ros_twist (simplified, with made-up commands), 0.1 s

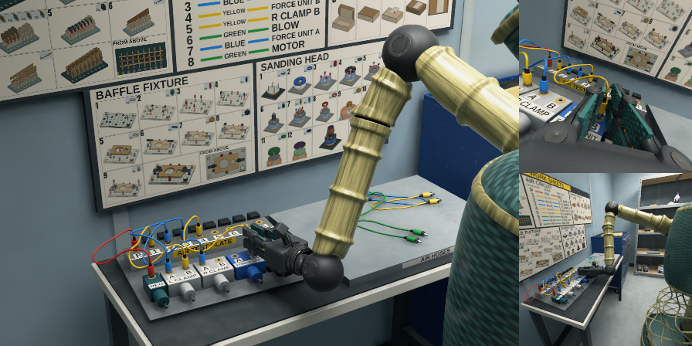R 788 -7 92, 100 1 -6, 1 -100 0, 12. Base. Camera -415 922 931, 72 -57 -41, -63 -78 -2

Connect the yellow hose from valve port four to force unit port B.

twist: {linear: {x: -0.002, y: 0.000, z: -0.031}, angular: {x: 0.00, y: 0.00, z: 0.00}}
gripper: {position: 0.000}
cmd_vel: {linear: {x: 0.000, y: 0.000}, angular: {z: 0.00}}
